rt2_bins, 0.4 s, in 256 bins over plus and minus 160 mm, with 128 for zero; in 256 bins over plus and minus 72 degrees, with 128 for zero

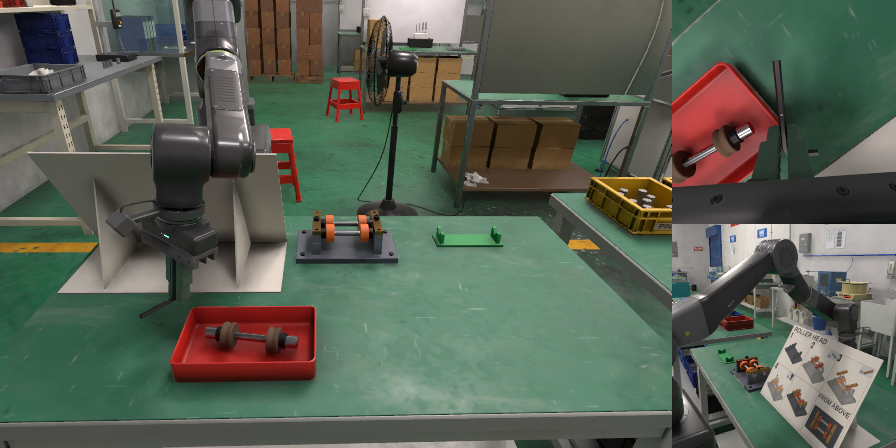R 758 -16 97, 1 -14 -99, -63 -77 10, 6. Base. Camera 1335 141 504, -88 13 -46, 14 99 2

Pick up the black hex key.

0 110 184 185 111 109 90 255 128 128 128
